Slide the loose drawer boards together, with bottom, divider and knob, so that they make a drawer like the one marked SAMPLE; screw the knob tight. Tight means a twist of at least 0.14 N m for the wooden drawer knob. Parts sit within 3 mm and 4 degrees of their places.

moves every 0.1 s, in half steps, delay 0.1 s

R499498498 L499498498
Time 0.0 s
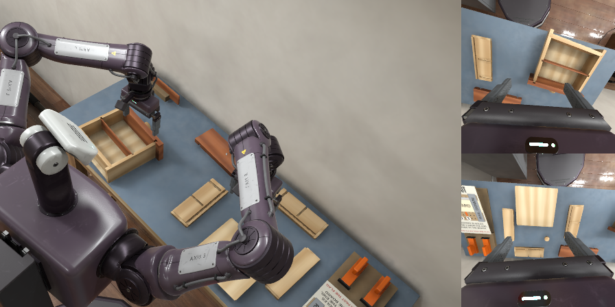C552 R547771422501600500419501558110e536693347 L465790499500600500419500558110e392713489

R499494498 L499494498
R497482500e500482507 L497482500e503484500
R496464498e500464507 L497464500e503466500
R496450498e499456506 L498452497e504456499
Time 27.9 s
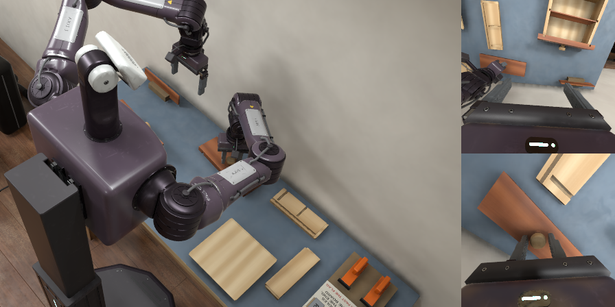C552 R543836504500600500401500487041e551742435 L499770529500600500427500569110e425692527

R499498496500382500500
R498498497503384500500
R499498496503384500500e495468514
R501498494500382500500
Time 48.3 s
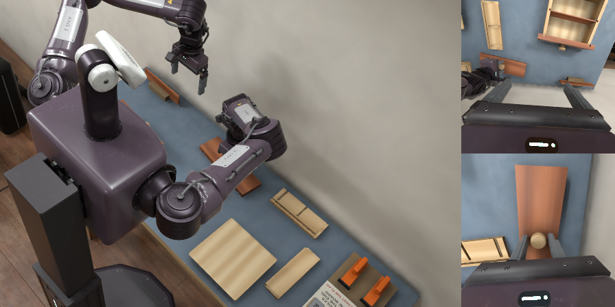C552 R543837503500600500570500571041e549727440 L499770529500600500427500569110e425692527

hold
R500498497500502500460
hold
hold
hold
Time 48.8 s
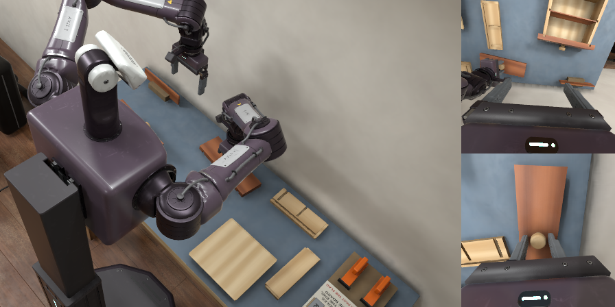C552 R543837504500600500571500570041e548727440 L499770529500600500427500569110e425692527

hold
hold
R499500496500516500500
R498502497500546500500
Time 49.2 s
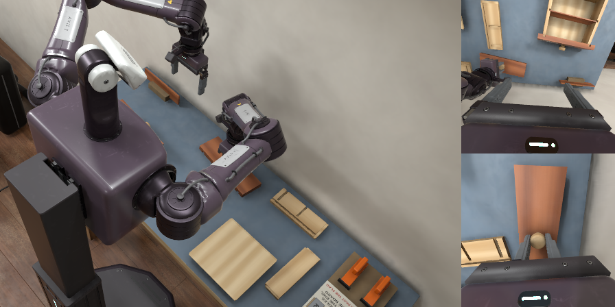C552 R543837504500600500572500569029e548727440 L499770529500600500427500569110e425692527

R498504497500578500500
R499504498500602500500
R499504498500614500500
R500504497500618500500
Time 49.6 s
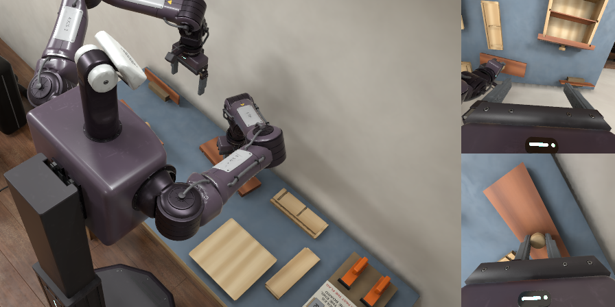C552 R543837503500600500599500513029e550732439 L499769529500600500427500569110e425692527

R500504497500620500500
R500504497500620500500
R500504497500618500500
R500504497500618500500
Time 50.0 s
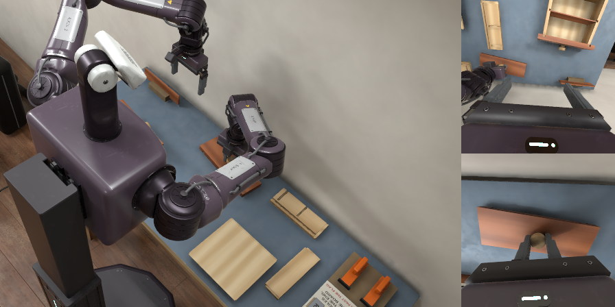C552 R543837504500600500572500430029e551739436 L499770529500600500427500569110e425692527

R500504497500618500500
R500504497498618501500
R500504497498620501500
R499504496500618500500
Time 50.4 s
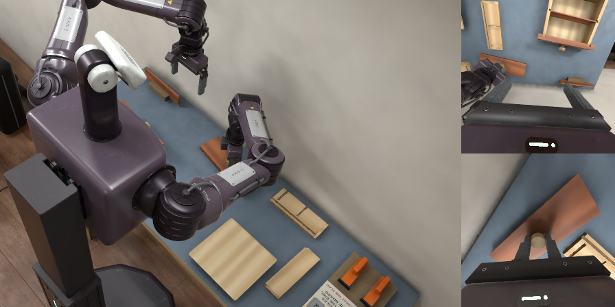C552 R543837504500600500490500400029e551745435 L499770529500600500427500569110e425692527

R499504496500618500500e496508501
R499504496500618503500
R498504494500618503500e497504502
R498504494498618501500e495496504
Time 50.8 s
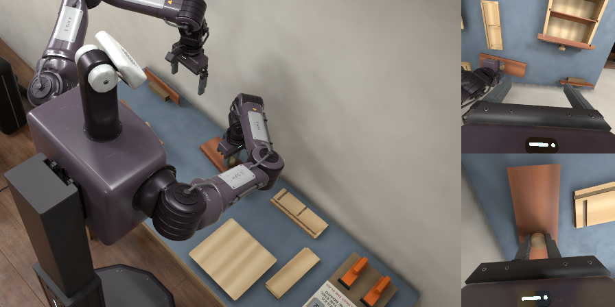C552 R543837504500600500416500446029e551748434 L499770529500600500427500569110e425692527

R498504494498618501500e494502505
R498504494498618501500e494502505
R498504494500618503500e495500506
R498504494500618503500e495504504
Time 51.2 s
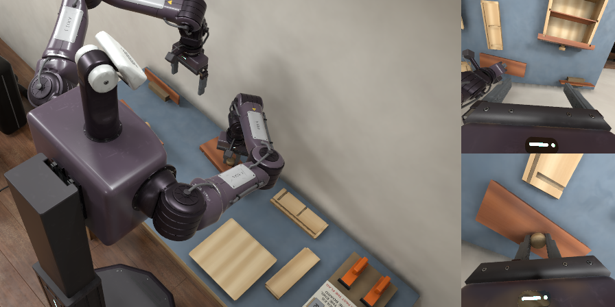C552 R543837504501600500405500532029e551748434 L499770529500600500427500569110e425692527

R498504494500610503500
R499504496500594503500
R499504496501564502500
R499504496500530500500
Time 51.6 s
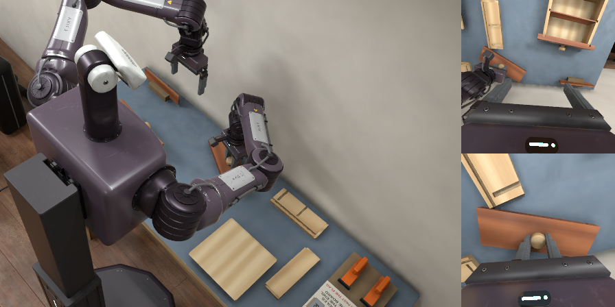C552 R543837504500600500452500588029e550750433 L499769529500600500427500569110e425692527

R499504496
hold
hold
R499494496 L503502488500512497460e502494496
R499482496501500502500 L509506476498530494460e498492497
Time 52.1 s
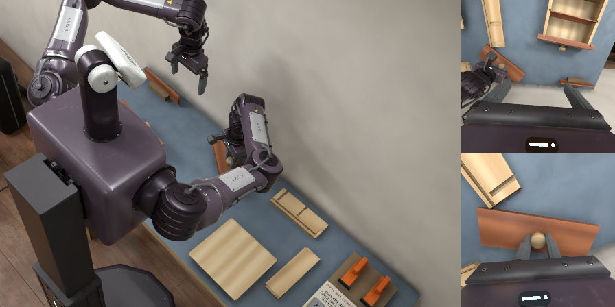C552 R543837504500600500458500591029e550750433 L499770529500600500427500569110e425692527

R500462493502490503500e515472496 L513510458498550487460
R498450487505478506500e526460491 L518512444498568481500
R498452477508458511500e537460472 L522514436500578480460
R497460470513438518500e543456460 L523516435503582478460
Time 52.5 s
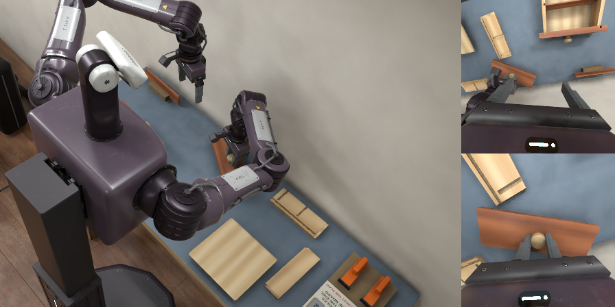C552 R543831503497600502451497587029e554746431 L502772521508600497457506590093e422692527

R499468466517428520500e543444455 L526518435506582475467
R498470461520424520500e539450448 L525518436508580474500
R497468460524422519500e534470442 L522518436509580473500
R497468462530424517500e531482441 L522516436514580472500
